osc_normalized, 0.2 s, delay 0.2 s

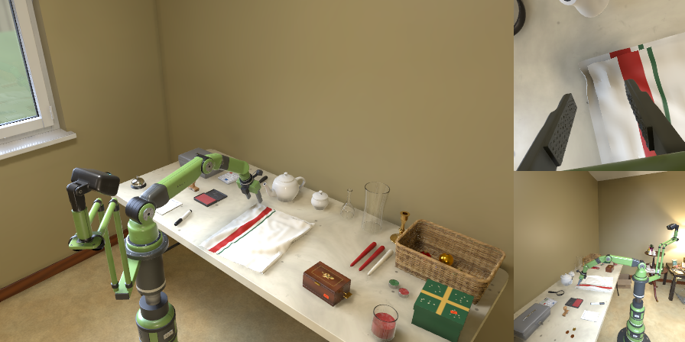R 424 522 66, 27 32 -91, 79 -61 2, 60. Camera 363 -1301 1153, 3 89 -45, 100 -4 0

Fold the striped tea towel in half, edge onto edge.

[0.018, 0.026, -0.054, 0.059, -0.027, 0.002, 0.40]
